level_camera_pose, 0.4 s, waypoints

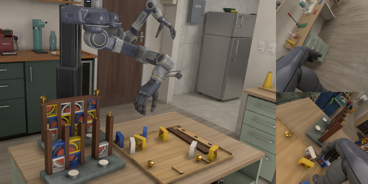R 76 426 1156, 0 100 0, -70 0 -72, 44, tips 15 17 125, 21 76 126, 3 76 126, -13 77 121, -28 79 109. L 200 160 1935, 0 100 0, -100 0 9, 96, tips 15 12 123, 21 -106 124, 4 -106 125, -13 -107 122, -28 -104 102. Base. Camera 604, 2 28 96, 100 -7 0
R519606539500600500430500428044t500500500i500500500m500500500r500500500l500500500 L550540734500600500400500509096t500500500i500500500m500500500r500500500l500500500 B500500500

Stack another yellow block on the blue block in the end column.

R542628557500600499408500462044i501500500
